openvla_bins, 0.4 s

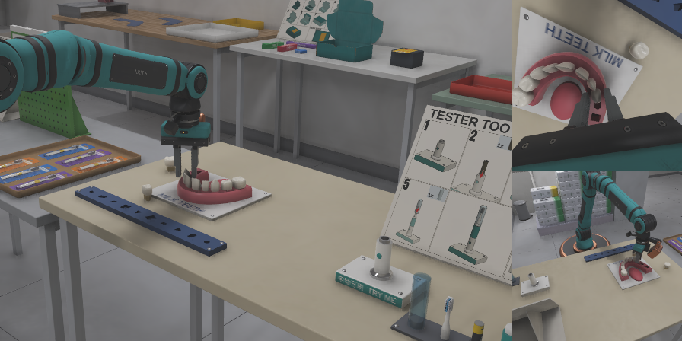R -167 3 1578, -2 94 34, -100 -5 6, 26. Camera 1404, 2 -94 -34

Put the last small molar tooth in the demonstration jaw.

128 111 121 128 128 128 61
